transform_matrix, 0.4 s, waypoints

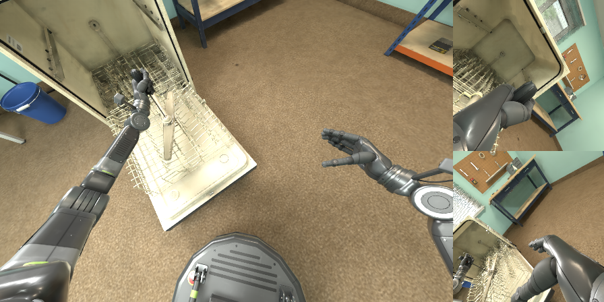R 561 -191 375, 10 97 -24, 98 -14 -15, 96, tips 15 -12 123, 21 106 124, 4 106 125, -13 107 122, -28 104 102. L 793 446 405, 87 -49 6, -48 -87 -8, 0, tips 37 -77 93, 20 -40 67, 3 -38 66, -9 -36 54, -28 -33 56. Camera 328 19 801, 39 17 -91, 18 -98 -11
right matrix: 0.178 0.978 0.104 0.561 0.216 -0.142 0.966 -0.191 0.960 -0.150 -0.237 0.375; gripper: 0.096; thumb: 0.015 -0.012 0.123; index: 0.021 0.106 0.124; middle: 0.004 0.106 0.125; ring: -0.013 0.107 0.122; little: -0.028 0.104 0.102
left matrix: -0.091 -0.482 0.872 0.793 -0.042 -0.873 -0.486 0.446 0.995 -0.081 0.059 0.405; gripper: 0.000; thumb: 0.037 -0.077 0.093; index: 0.020 -0.040 0.067; middle: 0.003 -0.038 0.066; ring: -0.009 -0.036 0.054; little: -0.028 -0.033 0.056

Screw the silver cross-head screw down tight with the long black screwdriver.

right matrix: 0.179 0.978 0.104 0.561 0.214 -0.142 0.966 -0.191 0.960 -0.150 -0.235 0.375
left matrix: -0.076 -0.172 0.982 0.800 -0.070 -0.982 -0.178 0.468 0.995 -0.082 0.063 0.405; thumb: 0.033 -0.083 0.087; index: 0.021 -0.041 0.060; middle: 0.003 -0.041 0.062; ring: -0.008 -0.038 0.054
